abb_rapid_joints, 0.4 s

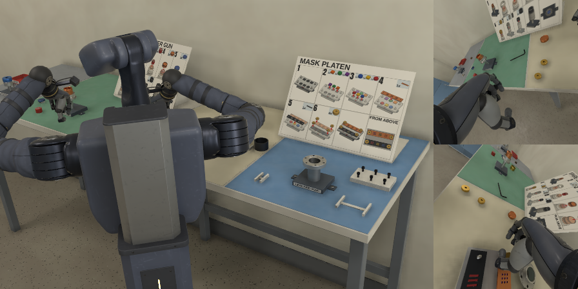R joints 72 26 -61 90 54 -78 30, 625 -61 52, 0 0 -100, 90 43 0, 16, tips 20 24 107, 17 66 108, 6 44 74, -10 40 66, -21 39 60. L joints 73 52 -52 100 64 -84 29, 599 271 121, 0 0 -100, -99 17 0, 26, tips 16 -18 107, 16 -76 108, 6 -43 74, -10 -40 66, -21 -39 59. Torso joints 554. Base. Camera -1040 -32 785, 88 -13 -45, -17 -98 -5
T_ROB_R: MoveAbsJ [71.7,26.3,-61.2,90.2,54.2,-77.6,30.3], vmax, fine, tool0;
T_ROB_R: g_MoveTo 16.0;
T_ROB_R: Set_thumb [20.2,23.9,107.2];
T_ROB_R: Set_index [17.3,66.0,107.8];
T_ROB_R: Set_middle [6.5,43.8,74.4];
T_ROB_R: Set_ring [-10.0,40.2,65.9];
T_ROB_R: Set_little [-21.4,39.0,59.8];
T_ROB_L: MoveAbsJ [73.1,52.4,-51.9,99.5,64.3,-83.5,28.9], vmax, fine, tool0;
T_ROB_L: g_MoveTo 26.5;
T_ROB_L: Set_thumb [16.0,-18.0,106.7];
T_ROB_L: Set_index [16.2,-75.6,108.0];
T_ROB_L: Set_middle [6.5,-43.5,73.8];
T_ROB_L: Set_ring [-9.9,-40.4,65.7];
T_ROB_L: Set_little [-21.1,-39.2,59.5];
Set_torso [554.4];
Set_base [0.0,0.0,0.0];

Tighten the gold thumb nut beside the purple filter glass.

T_ROB_R: MoveAbsJ [71.5,27.8,-59.9,86.9,57.1,-74.9,23.2], vmax, fine, tool0;
T_ROB_R: g_MoveTo 6.1;
T_ROB_R: Set_thumb [17.8,30.7,106.4];
T_ROB_R: Set_index [18.2,58.2,107.8];
T_ROB_R: Set_middle [6.5,43.8,73.8];
T_ROB_R: Set_ring [-10.6,40.1,66.0];
T_ROB_R: Set_little [-21.3,38.8,59.8];
T_ROB_L: MoveAbsJ [73.3,51.9,-52.2,99.3,64.0,-83.8,29.0], vmax, fine, tool0;
T_ROB_L: g_MoveTo 26.8;
T_ROB_L: Set_thumb [15.2,-18.3,106.6];
T_ROB_L: Set_index [16.2,-75.5,108.0];
T_ROB_L: Set_middle [6.5,-43.5,73.9];
T_ROB_L: Set_ring [-10.0,-40.1,65.9];
T_ROB_L: Set_little [-20.8,-39.2,59.6];
Set_base [-0.1,0.0,0.1];
